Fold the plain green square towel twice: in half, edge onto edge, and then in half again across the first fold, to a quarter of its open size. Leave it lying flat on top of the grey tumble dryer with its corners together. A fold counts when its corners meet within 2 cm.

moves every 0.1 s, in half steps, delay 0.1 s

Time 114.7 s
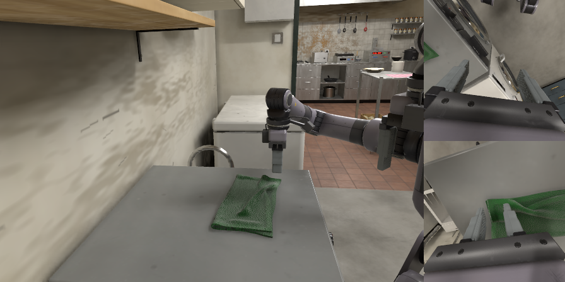C518 R545596468501600500475500403036e588572517 L579557364499600500557501418094e644519336

hold
hold
R489496479
R473494453
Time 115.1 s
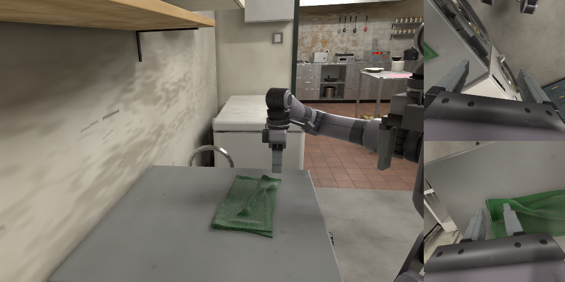C518 R544596467501600500475500403036e586571516 L580557364499600500557501418094e644519336

R462494431
R454494420
R451496414500502500500e441452442
R449500412e449434441
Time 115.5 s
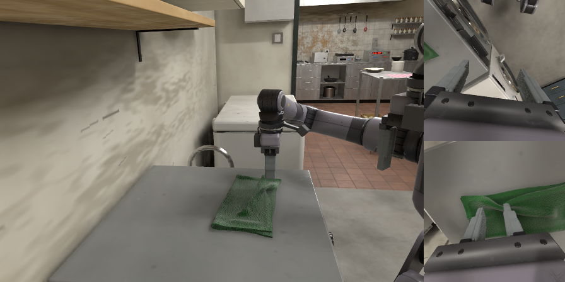C518 R535595450502600500475500403036e573563506 L579557364499600500557501418094e644519336

R449500414e459424437
R451500414e463424429
R449502414e464434418
R449506414e467446412
